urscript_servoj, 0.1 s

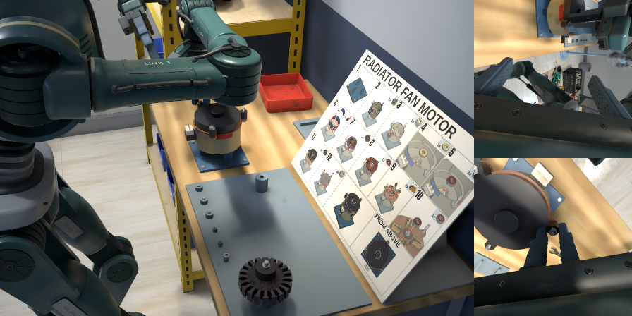R joints 85 1 -89 93 -95 90 37, 370 86 120, 0 1 -100, -81 58 0, 17. L joints 127 113 -131 134 -59 63 -172, 289 247 178, 19 -79 -59, -24 -62 75, 110. Torso joints 430. Base. Camera 139 -965 711, 24 78 -57, 96 -29 1
servoj([1.4787, 0.0205, -1.5617, 1.6230, -1.6656, 1.5763, 0.6514]) # right
rq_move(215) # right
servoj([2.2243, 1.9794, -2.2917, 2.3384, -1.0367, 1.1072, -3.0093]) # left
rq_move(0) # left
set_torso([0.430])
set_base([0.000, 0.000, 0.0000])

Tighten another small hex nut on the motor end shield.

servoj([1.4856, 0.0218, -1.5686, 1.6244, -1.6573, 1.5685, 0.3832]) # right
set_base([0.000, 0.000, -0.0001])
